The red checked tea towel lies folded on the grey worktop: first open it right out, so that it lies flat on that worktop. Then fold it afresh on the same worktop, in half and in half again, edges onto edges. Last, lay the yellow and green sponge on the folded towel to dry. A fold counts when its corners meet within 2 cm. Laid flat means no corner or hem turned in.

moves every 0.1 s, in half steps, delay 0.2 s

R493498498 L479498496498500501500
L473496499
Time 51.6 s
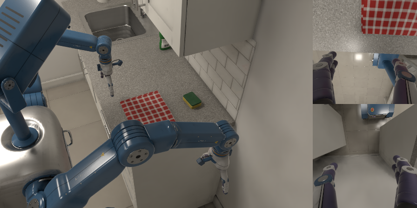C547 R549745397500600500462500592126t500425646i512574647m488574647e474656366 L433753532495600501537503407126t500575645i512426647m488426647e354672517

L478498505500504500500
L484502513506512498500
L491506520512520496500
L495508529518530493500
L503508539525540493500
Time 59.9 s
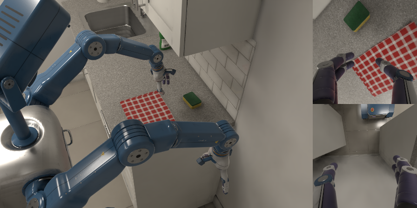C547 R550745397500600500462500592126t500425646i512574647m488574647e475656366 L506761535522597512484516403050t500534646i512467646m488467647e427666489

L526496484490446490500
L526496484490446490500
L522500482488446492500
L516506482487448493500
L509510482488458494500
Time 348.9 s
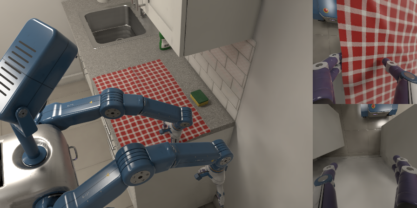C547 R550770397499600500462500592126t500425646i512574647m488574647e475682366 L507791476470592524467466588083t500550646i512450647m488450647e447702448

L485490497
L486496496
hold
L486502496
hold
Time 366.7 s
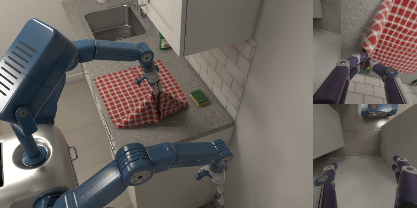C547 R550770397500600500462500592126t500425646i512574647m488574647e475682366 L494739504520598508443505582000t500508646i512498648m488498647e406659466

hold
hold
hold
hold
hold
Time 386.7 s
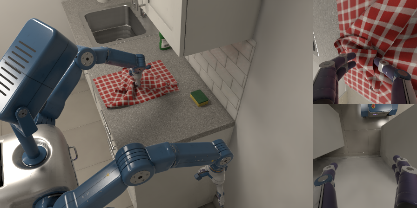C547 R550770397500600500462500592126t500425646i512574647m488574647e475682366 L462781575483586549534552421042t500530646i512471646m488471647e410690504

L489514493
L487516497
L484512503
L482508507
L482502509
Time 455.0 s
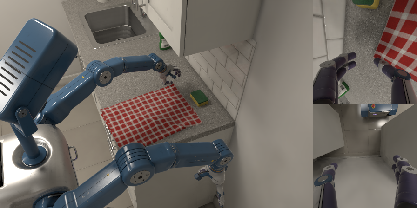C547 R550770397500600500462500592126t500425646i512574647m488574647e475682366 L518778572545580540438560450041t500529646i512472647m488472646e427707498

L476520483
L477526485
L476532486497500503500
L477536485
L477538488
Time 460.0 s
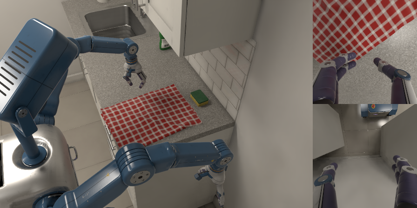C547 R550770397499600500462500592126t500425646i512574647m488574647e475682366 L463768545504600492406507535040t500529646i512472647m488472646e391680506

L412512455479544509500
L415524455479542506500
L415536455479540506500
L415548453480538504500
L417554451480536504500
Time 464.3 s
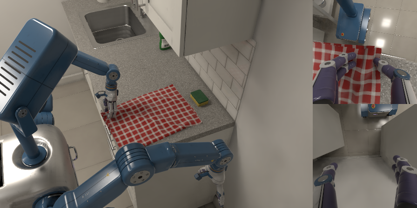C547 R550770397500600500462500592126t500425646i512574647m488574647e475682366 L430791516482595475448512584039t500528646i512472647m488472646e369691516

L489494486514502501500t500501500
L490494488513500503500
L491494489508500501500
L491496489
L490496490
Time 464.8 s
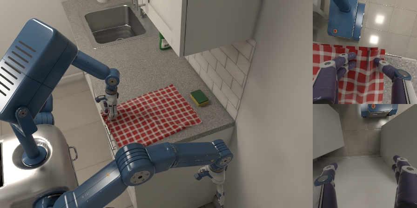C547 R550770397500600500462500592126t500425646i512574647m488574647e475682366 L431790513480597487449501586040t500529645i512472647m488472646e372685513

L488498489
L488498489
L490498490
hold
hold
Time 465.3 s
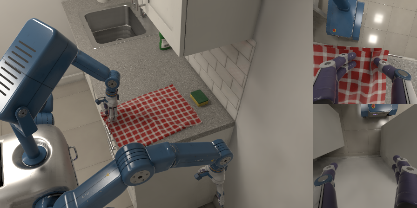C547 R550770397500600500462500592126t500425646i512574647m488574647e475682366 L432790510481597488449500586040t500529645i512472647m488472646e374683511

hold
L487496500
hold
L490496498494498499500
L492494493487498497500
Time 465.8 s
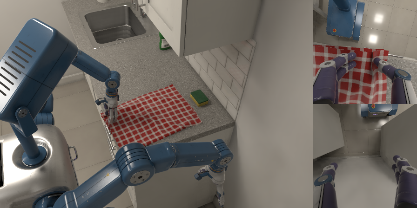C547 R550770397500600500462500592126t500425646i512574647m488574647e475682366 L432790510481597488449500586040t500529645i512472647m488472646e374683511

L494492492482496497500
L494490492481498495500
L494490492481498495500
L492490491481498495500
L492490491479496496500
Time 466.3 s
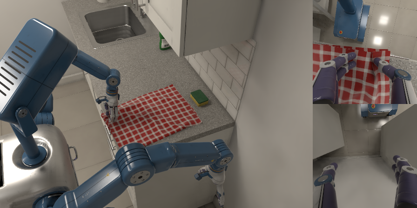C547 R550770397500600500462500592126t500425646i512574647m488574647e475682366 L433789508484596476448512585040t500529645i512472647m488472646e372686513

L491490492479496496500
L492492491485498497500
L494496489492498499500
L496496488497500503500
L496496488
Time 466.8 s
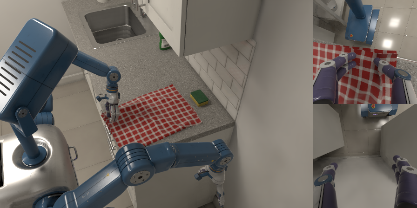C547 R550770398500600500462500592126t500425646i512574647m488574647e475682366 L435788505488592462448527581040t500529645i512472647m488472646e371688515

L494496489500500503500
hold
hold
hold
hold
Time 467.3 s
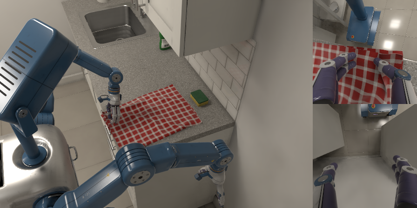C547 R550770397499600500462500592126t500425646i512574647m488574647e475682366 L436788503487591461447526581040t500529645i512472647m488472646e375686513

hold
hold
hold
L488484502501500502500t500496500i500505500m500504500
L487474503504502499500
L487468506509504498500t500496500i500505500
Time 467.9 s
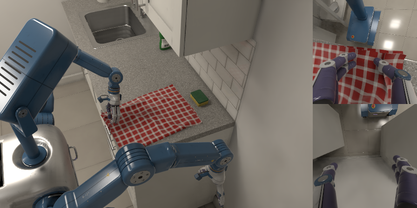C547 R550770397500600500462500592126t500425646i512574647m488574647e475682366 L436788503487591461447527581040t500529645i512472647m488472646e374686513

L483472508510508500500t500496500i500505500m500504500
L479480512512510498500t500496500m500504500
L475490517513512497500
L471496521513512497500t500497499i500503499
L465498526514514499500t500499500i500501500m500502500
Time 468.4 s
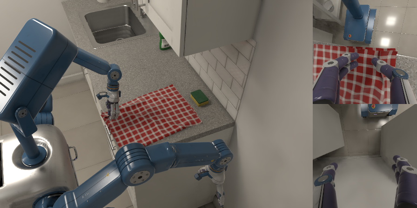C547 R550770397499600500462500592126t500425646i512574647m488574647e475682366 L436782506487595470453521586027t500523645i512479646m488478646e369684512

L460498530514516499500t500496499i500503499m500502499
L455498531514516499500t500492498i500506499m500506499
L456498528513514500500t500499500i500501500m500501500
L461498521510510500500t500503501i500498501m500499501
L469498512506506501500i500496501
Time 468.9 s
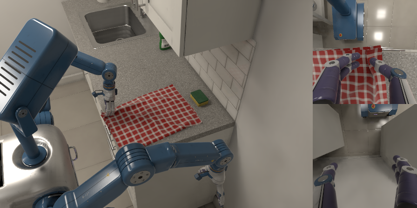C547 R550770397499600500462500592126t500425646i512574647m488574647e475682366 L430782513486598484466510593017t500517644i512483646m488482645e358693516

hold
hold
hold
hold
hold
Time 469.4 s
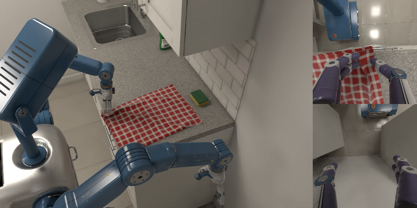C547 R550770397499600500462500592126t500425646i512574647m488574647e475682366 L428783516486598489470506595024t500521645i512480646m488480646e355697517

L479496499
hold
hold
L479498499
hold
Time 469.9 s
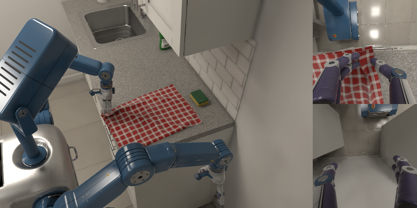C547 R550770397500600500462500592126t500425646i512574647m488574647e475682366 L428782516486598489470506595024t500521645i512480646m488480646e355697518

hold
hold
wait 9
R495494497 L480498498
R495490497e528542513 Le556444486
R496482498e528534513 Le558438489
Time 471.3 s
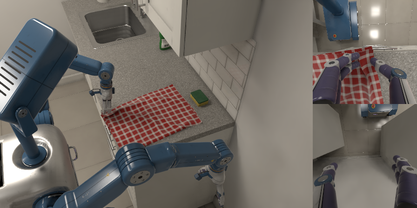C547 R550770397499600500462500592126t500425646i512574647m488574647e475682366 L428783516486598489470506595024t500521645i512480646m488480646e355697518

R494476499e528526513 Le559434491
R493470498e528522513 Le562432491
R493464498e528516513 L479498499e565428491
R495460497e530514512 Le568424492
R495458497e530510512 Le573420492
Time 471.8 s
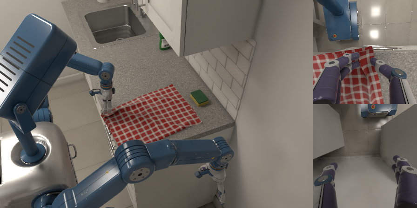C547 R550765397500600500462500592126t500425646i512574647m488574647e475676366 L428783516486598489470506595024t500521645i512480646m488480646e357692519

R495456497e531508513 Le578416491
R496454498e531506513 Le582416490
R494454499e531508513 Le585418491
R493454498e531508513 L480494498e586420489
R493456498e530510512 Le588424488
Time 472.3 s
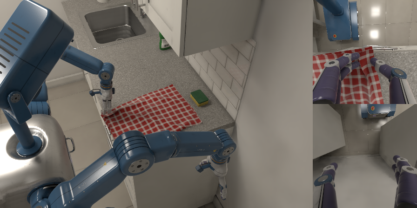C547 R550754397500600500462500592126t500425646i512574647m488574647e475664366 L427783516486598489470506595024t500521645i512480646m488480646e362682520

R495458497e531514513 Le588430488
R495462497e531518513 Le587436487
R495468497e531524513 L482492499e584444486
R493474498e531530513 Le580450487
R493480498 L483492498
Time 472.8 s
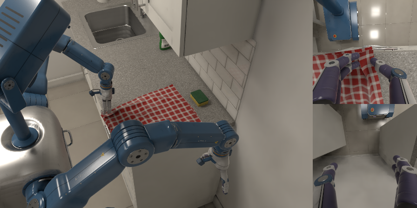C547 R550743397500600500462500592126t500425646i512574647m488574647e474654366 L427783516486598489470506595024t500521645i512480646m488480646e369672520

R493488498e531542513 Le571464486
hold
hold
R492500496
hold
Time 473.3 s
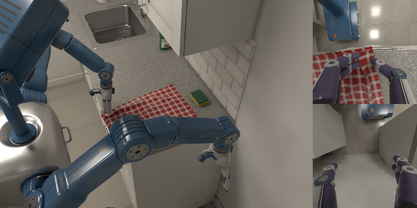C547 R550740397500600500462500592126t500425646i512574647m488574647e474652366 L427783516486598489470507595024t500521645i512480646m488480646e371669520

hold
L483494498502494499500t500505500i500495500m500495500
L487496497506488495500
L492500496510482490500
L493504495510478487500
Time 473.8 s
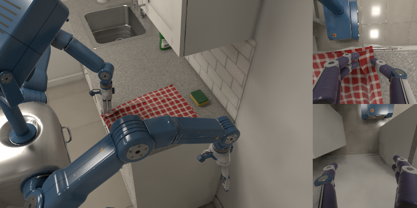C547 R550740397500600500462500592126t500425646i512574647m488574647e474652366 L428783516488599490466505594030t500524645i512477647m488477646e370670520

L493506495510480487500
L492508496507484489500
L489512496505490493500
L483514495
L481518495500498500500
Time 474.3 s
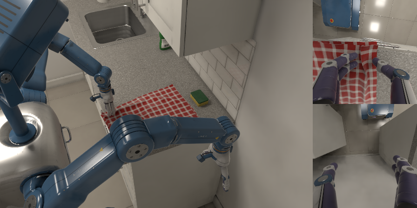C547 R550740397500600500462500592126t500425646i512574647m488574647e474652366 L432786515500600497453502588034t500526645i512475647m488475646e367673521

L480520498
R493498498 L480516498
L482512499
L483504498
Lt500501501
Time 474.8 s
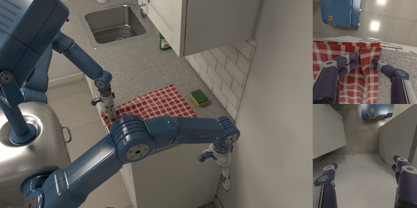C547 R550740397500600500462500592126t500425646i512574647m488574647e474652366 L432791515500600498452502588033t500525645i512475647m488475646e373673521

hold
Lt500501501
Li500491500m500491500
Li500488502m500488502
Li500488502m500488502
Li500488501m500488501
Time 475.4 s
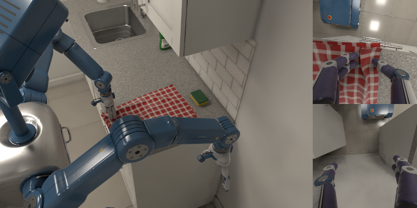C547 R550740397500600500462500592126t500425646i512574647m488574647e474652366 L432791515500600499452501588036t500526645i512473646m488472646e373672521

Li500488501m500488501
Li500488501m500488501
Li500488500m500488500
Li500488500m500489500
Li500489499m500489499
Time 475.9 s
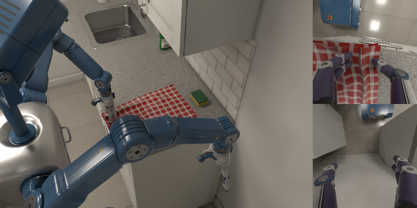C547 R550740397500600500462500592126t500425646i512574647m488574647e474652366 L432791515501600498452502588046t500525645i512462648m488461648e373672521

Li500490499m500491499
hold
hold
hold
hold
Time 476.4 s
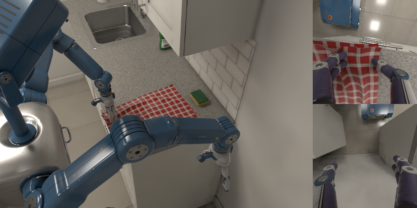C547 R550740397500600500462500592126t500425646i512574647m488574647e474652366 L432791515500600498452502588059t500525645i512449647m488449647e373672521

L480484498
L479468499
L479456499
L478454498
L477466498
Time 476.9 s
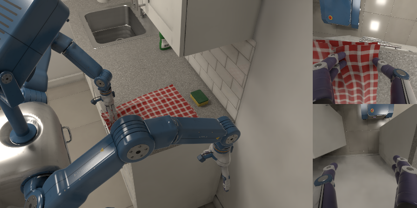C547 R550740398499600500462500592126t500425646i512574647m488574647e474652366 L432787515500600498452502588062t500526646i512448646m488448647e367674522

hold
hold
hold
hold
hold
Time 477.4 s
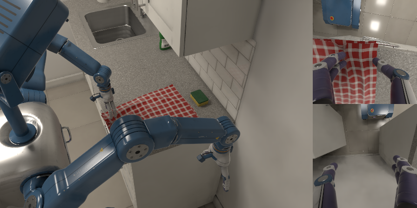C547 R550740397500600500462500592126t500425646i512574647m488574647e474652366 L432784515500600498452502588062t500527646i512448646m488448647e364675522

L485490484496500501500t500498500i500512500m500511500
L498486468491502502500
L509484451490502503500t500498500i500512500m500511500
L519484438487504503500i500512500m500512500
L526484430484504503500i500512500m500512500
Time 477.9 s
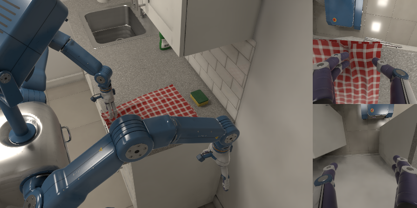C547 R550740398500600500462500592126t500425646i512574647m488574647e474652366 L435782510499600494453505588050t500525646i512458647m488458647e373666519

L527484432484504503500i500512500m500512500
L527486432484504503500i500512500m500512500
L528490433483504501500t500497499i500501500m500501500
L531494434483502501500t500492498i500503499m500504499
L534496434483502501500t500498499
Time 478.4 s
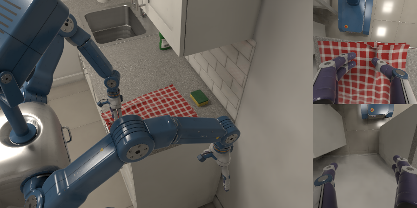C547 R550740398500600500462500592126t500425646i512574647m488574647e474652366 L445779492496598481456515588034t500524646i512473647m488473647e401651502

L536498430482504499500t500495499i500507499m500507499
L539500430482504499500t500505501i500504500m500504500
L539502430482502499500t500501500i500501500m500501500
L539506430482502499500t500505501i500500501m500500501
L537508429482504499500
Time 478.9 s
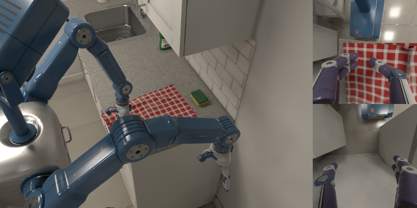C547 R550740397500600500462500592126t500425646i512574647m488574647e474652366 L455780475493595469457525587028t500522645i512477646m488477646e422649483

L536510430482504499500
L529508441483502498500
L522506454486502498500
L510502474
L501500489
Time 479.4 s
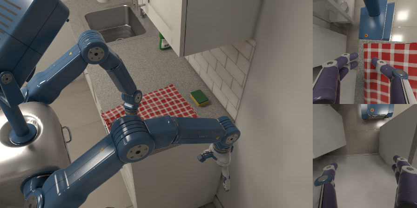C547 R550740397500600500462500592126t500425646i512574647m488574647e474652366 L464782459491590458460535584031t500524645i512477647m488477647e434654469

hold
hold
hold
hold
L499498496
hold
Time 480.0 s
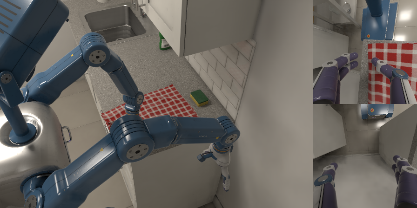C547 R550740397500600500462500592126t500425646i512574647m488574647e474652366 L465782458491590456460537584031t500524645i512477647m488477647e434655469

hold
hold
L493512495
L491524495
L491530492
L494524492
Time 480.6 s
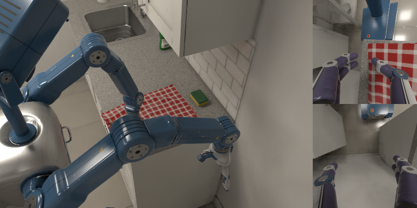C547 R550740397500600500462500592126t500425646i512574647m488574647e474652366 L464785458491589456460537584031t500524645i512477647m488477647e435657469

L495516491
L497506490
L497502484
L498500481
L501498479
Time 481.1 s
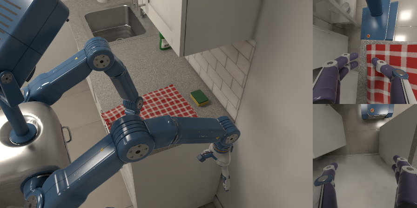C547 R550740398500600500462500592126t500425646i512574647m488574647e474652366 L464789456491590456460537584031t500524645i512477647m488477647e438660468

L502498478
L502498480
L501498482
hold
hold
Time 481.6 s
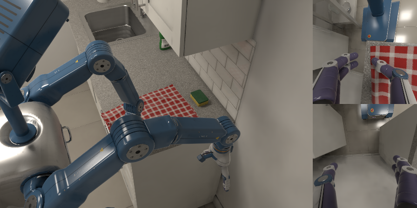C547 R550740397500600500462500592126t500425646i512574647m488574647e474652366 L465789452491590456460537584031t500524645i512477647m488477647e439660462

hold
L494478499
L493458503
L487460513503498500500
L482476519507498499500
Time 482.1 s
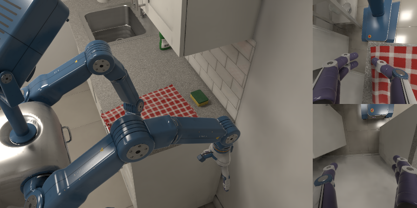C547 R550740398500600500462500592126t500425646i512574647m488574647e474652366 L465785453492590456460537584031t500524645i512477647m488477647e437656462

L486490514
hold
L497500497
hold
L496498498502500499500t500506500i500494500m500494500
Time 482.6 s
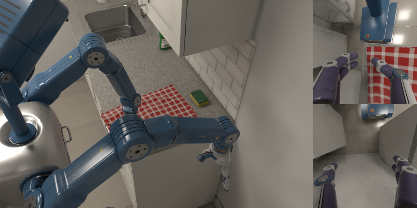C547 R550740398500600500462500592126t500425646i512574647m488574647e474652366 L463782456492591459459534585031t500524645i512477647m488477647e434653464

L482492519509498498500t500518500i500482500m500482500
L471486544516496497500t500529500i500471500m500471500
L464484557520496496500t500527500i500472500m500473500
L464490560520496496500
L463494563523494497500m500491499
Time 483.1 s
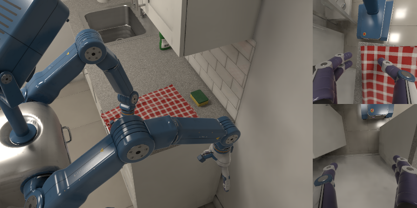C547 R550740397500600500462500592126t500425646i512574647m488574647e474652366 L459780464494594467458527587080t500549646i512452647m488453648e429649469

L465498562523494497500
L462502561524494498500
L457508565524496498500
L453514569523496500500
L452518567523494500500
